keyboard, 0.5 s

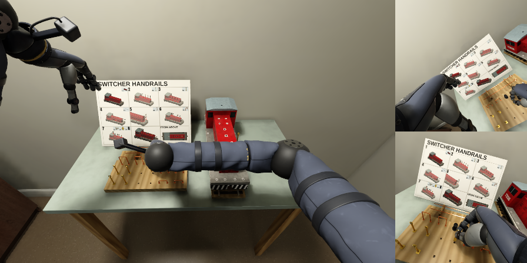R -172 477 390, -40 91 9, 10 -6 99, 0, tips 15 41 125, 17 55 126, 6 43 67, -10 41 60, -22 41 54. L -298 220 398, 0 100 0, 2 0 -100, 96, tips 15 12 123, 21 -106 124, 4 -106 125, -13 -107 122, -28 -104 102. Base. Camera 1373, 0 65 76, 100 0 0

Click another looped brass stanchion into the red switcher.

R> d15 r33 w4
